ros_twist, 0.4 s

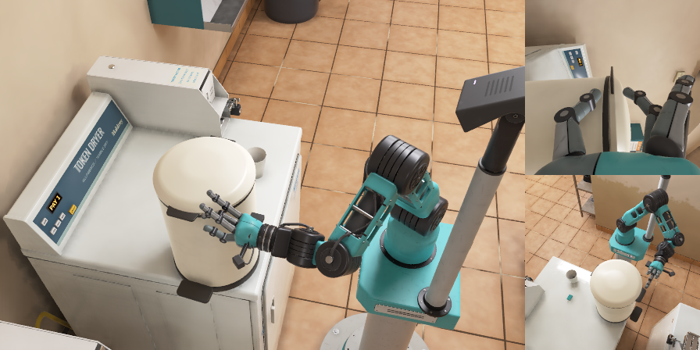R 502 299 355, 100 -9 0, 0 0 100, 29, tips 0 -23 122, 19 83 112, 0 20 123, -19 83 112. Camera 186 970 1311, 18 -65 -74, -97 -24 -3

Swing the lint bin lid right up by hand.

twist: {linear: {x: 0.069, y: -0.009, z: -0.001}, angular: {x: 0.00, y: 0.00, z: -0.03}}
gripper: {position: 0.021}
thumb: {thumb_x: 0.000, thumb_y: 0.009, thumb_z: -0.001}
index: {index_x: 0.000, index_y: 0.000, index_z: 0.000}
middle: {middle_x: 0.000, middle_y: -0.006, middle_z: 0.001}
ring: {ring_x: 0.000, ring_y: 0.000, ring_z: 0.000}
